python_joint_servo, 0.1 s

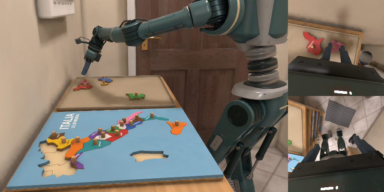R joints 96 34 -61 118 -69 115 -90, 331 -120 331, 0 0 -100, 0 -100 0, 110. L joints 66 44 -63 53 -132 75 -115, 619 498 68, 25 36 -90, 82 -57 0, 27. Torso joints 442. Base. Camera -607 1014 375, 77 -55 -32, -59 -81 0
right.servo_j([1.674, 0.594, -1.065, 2.064, -1.200, 2.014, -1.566])
right.gripper.move(0.110)
left.servo_j([1.147, 0.772, -1.106, 0.925, -2.306, 1.304, -2.014])
left.gripper.move(0.027)
torso.move(0.442)
base.move(0.000, 0.000, 0.000)

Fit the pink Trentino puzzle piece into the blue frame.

left.servo_j([1.142, 0.773, -1.107, 0.926, -2.307, 1.296, -2.011])
